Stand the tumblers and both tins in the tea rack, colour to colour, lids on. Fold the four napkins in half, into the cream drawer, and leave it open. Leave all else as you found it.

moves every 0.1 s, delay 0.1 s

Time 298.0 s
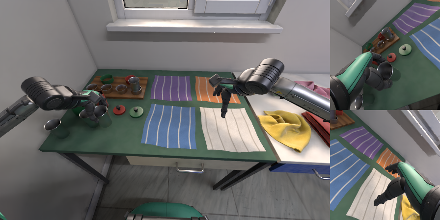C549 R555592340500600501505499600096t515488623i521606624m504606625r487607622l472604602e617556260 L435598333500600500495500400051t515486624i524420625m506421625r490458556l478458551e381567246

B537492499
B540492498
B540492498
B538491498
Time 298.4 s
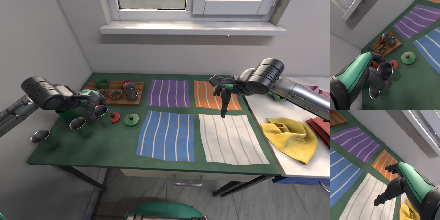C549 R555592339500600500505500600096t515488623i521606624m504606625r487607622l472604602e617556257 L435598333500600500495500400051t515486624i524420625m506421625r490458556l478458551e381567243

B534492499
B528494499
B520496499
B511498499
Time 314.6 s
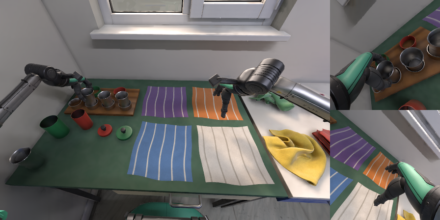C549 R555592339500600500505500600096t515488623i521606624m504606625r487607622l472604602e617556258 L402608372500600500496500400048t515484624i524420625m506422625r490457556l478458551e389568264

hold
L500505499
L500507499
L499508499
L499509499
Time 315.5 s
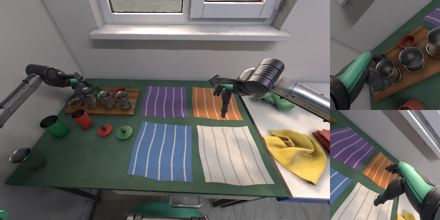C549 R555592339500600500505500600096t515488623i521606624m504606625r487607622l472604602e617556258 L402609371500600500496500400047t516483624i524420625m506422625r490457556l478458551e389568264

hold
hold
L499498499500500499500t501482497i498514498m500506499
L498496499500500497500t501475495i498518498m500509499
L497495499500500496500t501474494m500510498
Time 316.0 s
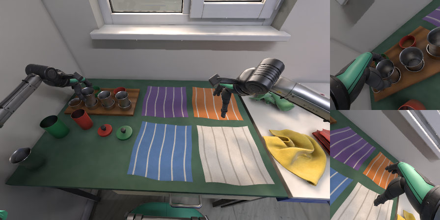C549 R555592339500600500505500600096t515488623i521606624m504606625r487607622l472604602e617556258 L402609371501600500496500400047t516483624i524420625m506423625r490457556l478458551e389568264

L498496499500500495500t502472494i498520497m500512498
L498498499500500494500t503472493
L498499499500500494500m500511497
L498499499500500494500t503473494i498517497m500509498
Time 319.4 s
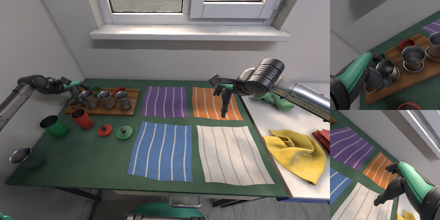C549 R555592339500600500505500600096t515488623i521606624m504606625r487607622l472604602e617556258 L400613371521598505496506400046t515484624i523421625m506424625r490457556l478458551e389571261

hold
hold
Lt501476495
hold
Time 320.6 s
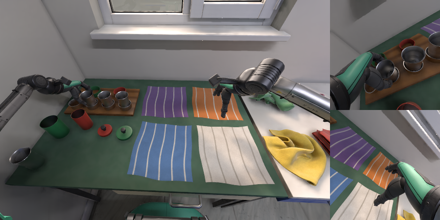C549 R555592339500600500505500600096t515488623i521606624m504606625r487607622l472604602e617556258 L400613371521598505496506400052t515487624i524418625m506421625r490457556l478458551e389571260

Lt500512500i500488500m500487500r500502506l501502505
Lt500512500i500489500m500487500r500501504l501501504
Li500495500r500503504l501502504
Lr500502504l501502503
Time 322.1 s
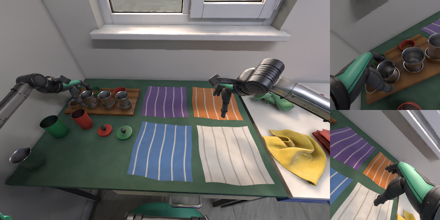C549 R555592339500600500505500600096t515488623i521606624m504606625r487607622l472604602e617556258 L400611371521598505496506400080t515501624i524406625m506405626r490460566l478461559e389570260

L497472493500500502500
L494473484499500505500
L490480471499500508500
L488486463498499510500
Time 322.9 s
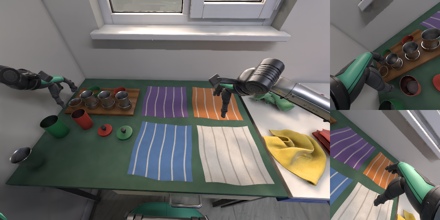C549 R555592339500600500505500600096t515488623i521606624m504606625r487607622l472604602e617556258 L394596353504600504496504400080t515501624i524406625m506405626r490460566l478461559e376555245

L494500467498500509500e502517473
L489501464498499508500e508532470
L483500460498499507500e512534465
L480502456499500505500e515530461
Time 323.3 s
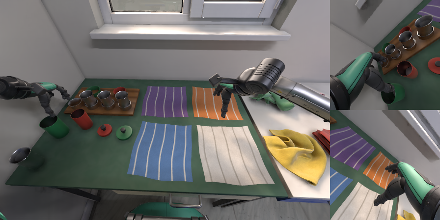C549 R555592339500600500505500600096t515488623i521606624m504606625r487607622l472604602e617556258 L390596340491600502496502400080t515501624i524406625m506405626r490460566l478461559e375557233

L481503453499500505500e519529457
L483504452499500505500e521524457
L483504453499500504500e522519458
L482505454499500504500
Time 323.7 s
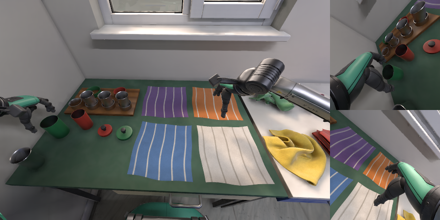C549 R555592339500600500505500600096t515488623i521606624m504606625r487607622l472604602e617556258 L382597320483599502496501400080t515501624i524406625m506405626r490460566l478461559e385571212

L482506455499500504500
L483506456499500504500
L486506459499499504500
L489508467499499503500
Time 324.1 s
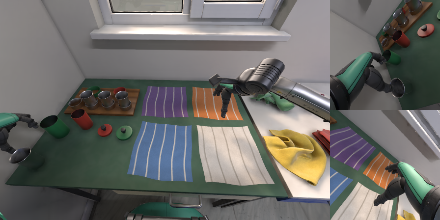C549 R555592339500600500505500600096t515488623i521606624m504606625r487607622l472604602e617556258 L376598304479598502495501400080t515501624i524406625m506405626r490460566l478461559e392574200

L492513480
L494517491
L496515497
L498510499
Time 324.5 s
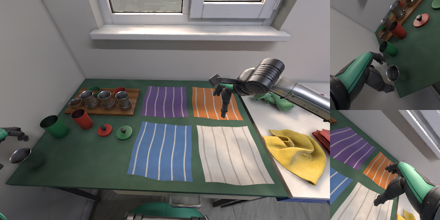C549 R555592339500600500505500600096t515488623i521606624m504606625r487607622l472604602e617556258 L372603295476597501496500400080t515501624i524406625m506405626r490460566l478461559e399576192

hold
L500501500
hold
hold
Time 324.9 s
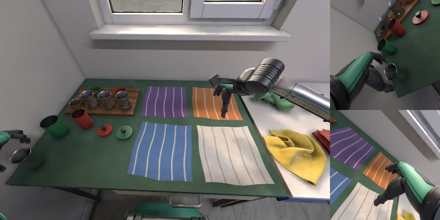C549 R555592339500600500505500600096t515488623i521606624m504606625r487607622l472604602e617556258 L372605295476597501496500400080t515501624i524406625m506405626r490460566l478461559e400576191

L500506500
L500512500
L500518500
L500520500
L500517500
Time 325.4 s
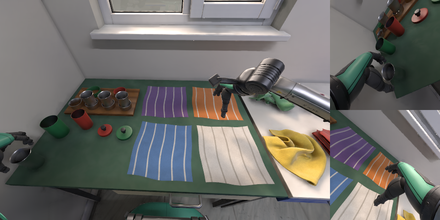C549 R555592339500600500505500600096t515488623i521606624m504606625r487607622l472604602e617556258 L372610295476597501496500400080t515501624i524406625m506405626r490460566l478461559e401577191

L500512501
L499506501
hold
hold
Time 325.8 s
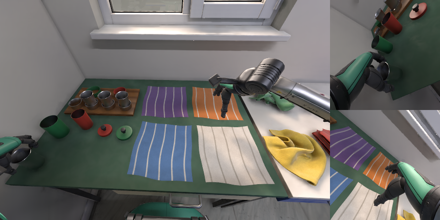C549 R555592339500600500505500600096t515488623i521606624m504606625r487607622l472604602e617556258 L372615295476597501496500400080t515501624i524406625m506405626r490460566l478461559e402578191

hold
Lt500494500i500505500m500505500
Lt500489500i500511500m500511500
Lt500488500i500511500m500512500
Lt500489500i500511500m500512500
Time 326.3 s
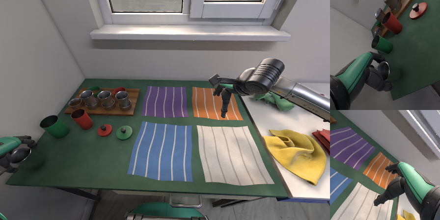C549 R555592339500600500505500600096t515488623i521606624m504606625r487607622l472604602e617556258 L371615295476597501496500400064t515493624i524414626m506413626r490460566l478461559e402578191

Lt500489500i500512500m500512500
Lt500490500i500512500m500512500
Lt501496500i500501500m500501499
Lt502484498i499504499m500504498r500500498l501500498
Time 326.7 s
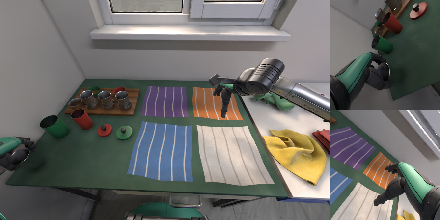C549 R555592339500600500505500600096t515488623i521606624m504606625r487607622l472604602e617556258 L371615295476597501496500400050t514488625i524423626m506424627r490460566l478461559e402578191

Lt502474495i499509498m500508496r500500497
Lt502474495i499512498m500511497r500500497l501500497
Lt502473494i499516497m500515496r500500497
Lr500500497l500500498
Lr500500497l500500498
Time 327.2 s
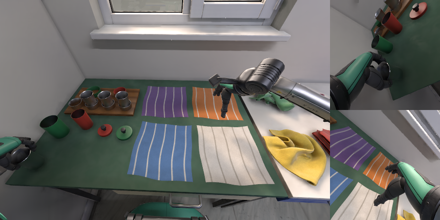C549 R555592339500600500505500600096t515488623i521606624m504606625r487607622l472604602e617556258 L371615295476597501496500400049t515485624i524421626m506422625r490460562l479461556e402578191

Li498515498r500500497l500499498
hold
L501498500m500513497r500499497l500499498
L501493500
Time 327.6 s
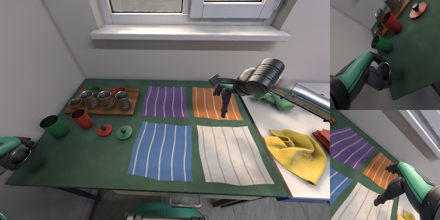C549 R555592339500600500505500600096t515488623i521606624m504606625r487607622l472604602e617556258 L371615295476597501496500400049t515486624i524421626m506423625r490460559l479460553e402578191

L501486501
L501478502m499514496r499499499l500499499
L501472503
L502465506
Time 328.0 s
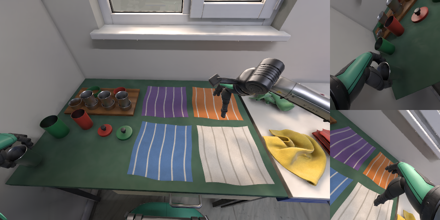C549 R555592339500600500505500600096t515488623i521606624m504606625r487607622l472604602e617556258 L372609296476597501496500400049t515485624i524421626m506423625r490458557l478459552e401577191

L504461510r500498499
L506462518e476489520
L507465526
L506470533
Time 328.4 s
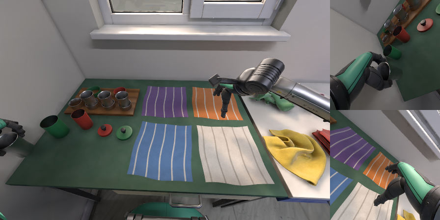C549 R555592339500600500505500600096t515488623i521606624m504606625r487607622l472604602e617556258 L374594301476597501496500400048t515486624i524421626m506423625r490457556l478458551e394574197

L504474536
L503483540
L504491544
L503497545
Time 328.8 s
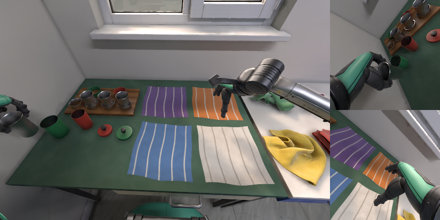C549 R555592339500600500505500600096t515488623i521606624m504606625r487607622l472604602e617556258 L376585316476597500496499400048t515485624i524421626m506423625r490457556l478458551e383568211

L502499545
L502500547e482462535
L503499548
L505499548
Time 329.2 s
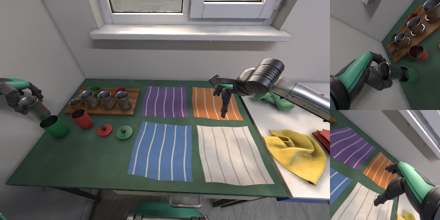C549 R555592339500600500505500600096t515488623i521606624m504606625r487607622l472604602e617556258 L377585335476597500496499400048t515485624i524421626m506423625r490457556l478458551e375555227

L505500547
L504504546
L503509546502500500500e515436551
L502515546503501500500e521459552
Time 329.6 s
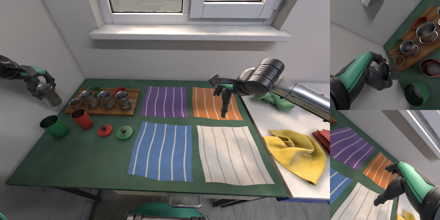C549 R555592339500600500505500600096t515488623i521606624m504606625r487607622l472604602e617556258 L378586354476597500496499400048t515485624i524421626m506423625r490457556l478458551e373528245

L503520544503501500500e522481548
L502523534e519494539
L502526523503500499500e514502528
L500526511
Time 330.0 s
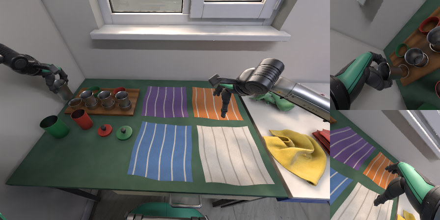C549 R555592339500600500505500600096t515488623i521606624m504606625r487607622l472604602e617556257 L379594369476597502496501400048t515485624i524421626m506423625r490457556l478458551e382516264

L500525503
L499520499
L499513499
L500506500
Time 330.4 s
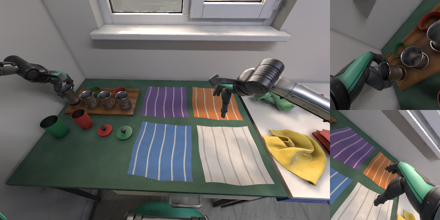C549 R555592339500600500505500600096t515488623i521606624m504606625r487607622l472604602e617556258 L379603371476597504496503400048t515485624i524421626m506423625r490457556l478458551e384519270

hold
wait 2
L500501499
L500503499
L500505499
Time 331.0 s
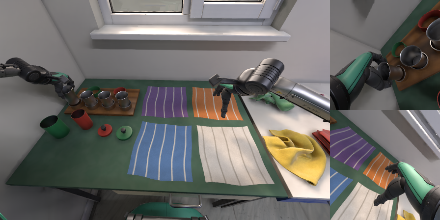C549 R555592339500600500505500600096t515488623i521606624m504606625r487607622l472604602e617556258 L379604372476597504496503400048t515485624i524421626m506423625r490457556l478458551e385519270

L500505500
L500505500
L501505500
L501505500
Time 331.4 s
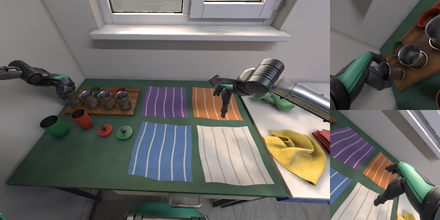C549 R555592339500600500505500600096t515488623i521606624m504606625r487607622l472604602e617556258 L379606371476597504496503400048t515485624i524421626m506423625r490457556l478458551e385520271

L500505500m501513497
L500505500
L500505500
L500505500
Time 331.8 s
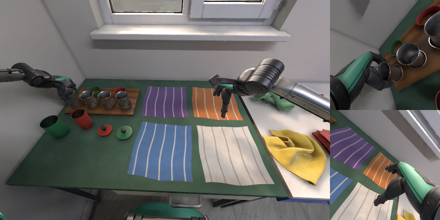C549 R555592339500600500505500600096t515488623i521606624m504606625r487607622l472604602e617556258 L380608371476597504496503400048t515485624i524421626m507423625r490457556l478458551e385520272

L500504500
L500504500
L500505500
L500505500e505498506
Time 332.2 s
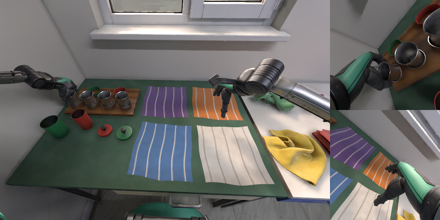C549 R555592339500600500505500600096t515488623i521606624m504606625r487607622l472604602e617556258 L380610372476597504496503400048t515485624i524421626m507422625r490457556l478458551e386521273

L500505500e505496505
L500499500e499501500
L500499499
hold
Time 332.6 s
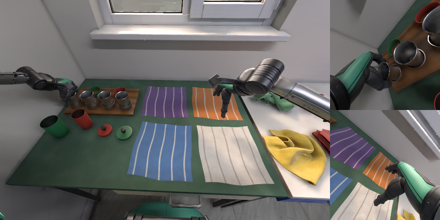C549 R554592339500600500505500600096t515488623i521606624m504606625r487607622l472604602e617556258 L379611372476597504496503400048t514485624i525421626m507422626r490457556l478458551e387521274

hold
hold
hold
Lt503478496i498513498m500511497
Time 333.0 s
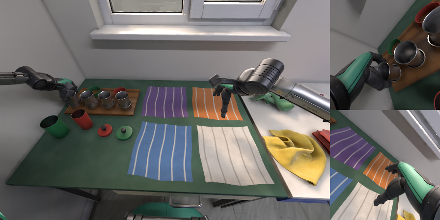C549 R555592339500600500505500600096t515488623i521606624m504606625r487607622l472604602e617556258 L379611372476597504496503400048t514485624i525421626m507422626r490457556l478458551e386521273

Lt501492499i499505499m500504499
Lt500501500i500499500m500499500
Lt500501500i500499500m500499500
Lt500501500i500498500m500498500
Lt500502500i500498500m500498500
Lt500505500i500495500m500495500r500501501l500500501
Lt500509500i500491500m500491500r500502504
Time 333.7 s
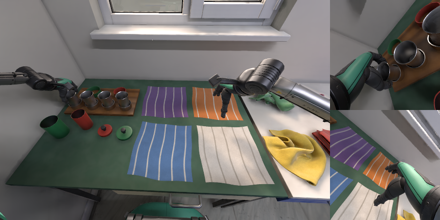C549 R555592339500600500505500600096t515488623i521606624m504606625r487607622l472604602e617556258 L380611372476597504496503400054t514488624i525418626m507419626r490457556l478458551e386521273

Lt500512500i499488500m500488500r500501503l501502505
Li499492500r500501506l500501503
Lt501504500
Lr500500503l500500502
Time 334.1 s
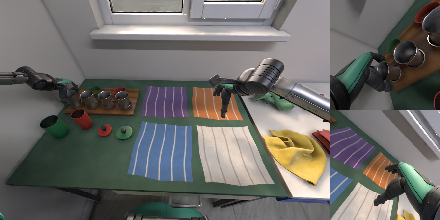C549 R555592339500600500505500600096t515488623i521606624m504606625r487607622l472604602e617556258 L380611372476597504496503400078t514500624i524406626m507407626r490459560l478460555e386521273

Lr500500502
Lr500500502
Ll500500502
Lr500501501
Lr500501501
hold
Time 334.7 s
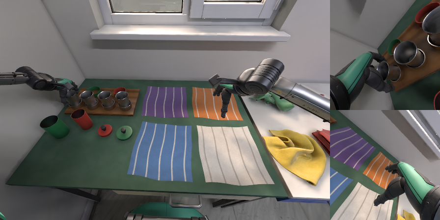C549 R555592339500600500505500600096t515488623i521606624m504606625r487607622l472604602e617556258 L380611372476597504496503400080t515501624i524406626m507406626r490460565l478460559e386521273

L500497499l501501501
L501492499
L501485499
L502479499
L501475494t500501500i500499500m500499500
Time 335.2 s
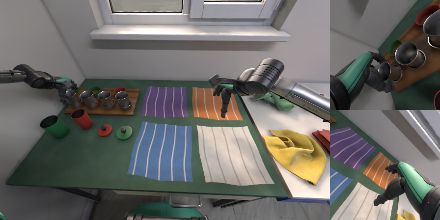C549 R555592339500600500505500600096t515488623i521606624m504606625r487607622l472604602e617556258 L380608371476597504496503400080t515501624i524406626m507406626r490460566l479461559e386520272

L500476486499499499500
L499482475499497498500t500502500i500498500m500498500
L497491464499496498500
L496497458499496497500t500502500i500498500m500497500
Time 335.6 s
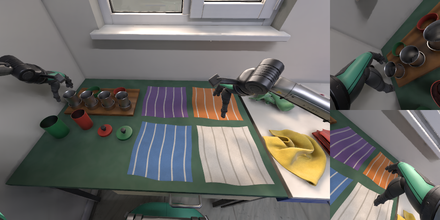C549 R555592339500600500505500600096t515488623i521606624m504606625r487607622l472604602e617556258 L380599364478597503498503400083t515502624i524404626m507404626r490460566l479461559e379519260

L496500456498496497500
L497500457498496496500t500502500i500498500m500497500
L498500456498496496500e492575444
L498501456498496496500t500502500i500498500m499498500e503574449
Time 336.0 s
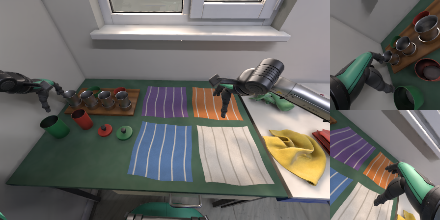C549 R555592339500600500505500600096t515488623i521606624m504606625r487607622l472604602e617556258 L378598349481598501504502400088t515504624i524402626m507402626r490460566l479461559e372531244

L494501458498496498500
L496503467498496498500
L498510478
L498513489
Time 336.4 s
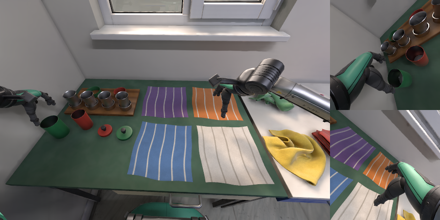C549 R555592339500600500505500600096t515488623i521606624m504606625r487607622l472604602e617556258 L378599334486599499509500400091t515506624i524400626m506400626r490460566l479461559e375555226

L499512496
L499507499
hold
hold
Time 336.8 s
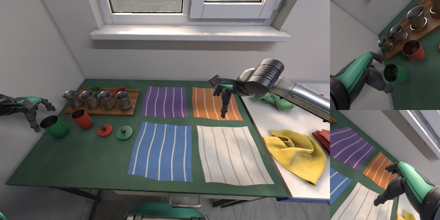C549 R555592339500600500505500600096t515488623i521606624m504606625r487607622l472604602e617556258 L377603331486599498510499400091t515506624i524400626m506400626r490460566l479461559e376558223

L500500500
hold
L500501500
L500504499
L500509498
L500514498
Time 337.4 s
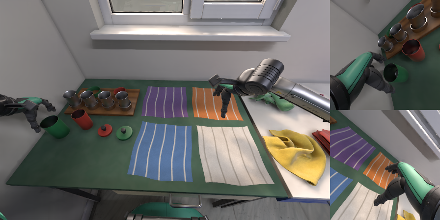C549 R555592339500600500505500600096t515488623i521606624m504606625r487607622l472604602e617556258 L377604331486599498510499400091t515506624i524400626m506400626r490460566l479461559e376558223

L500516499
L500516499
L500515499
L500512499
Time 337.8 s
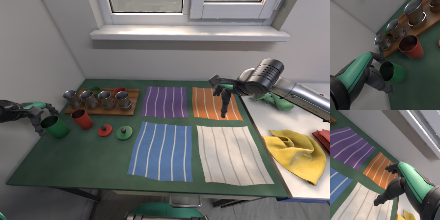C549 R555592339500600500505500600096t515488623i521606624m504606625r487607622l472604602e617556258 L377610330486599498510499400091t515506624i524400626m506400626r490460566l479461559e376559223

L500509499
hold
hold
hold
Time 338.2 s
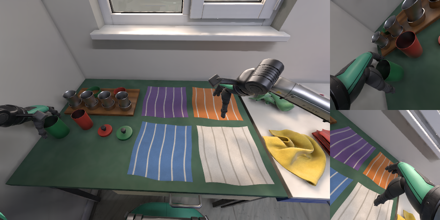C549 R555592339500600500505500600096t515488623i521606624m504606625r487607622l472604602e617556258 L377614330486599498510499400091t515506624i524400626m506400626r490460566l479461559e377560223

Lt500494500i500504500m500504500
Lt500489500i500510500m500510500
Lt500488500i500511500m500511500
Lt500489500i500510500m500511500
Lt500488500i500497500m500512500
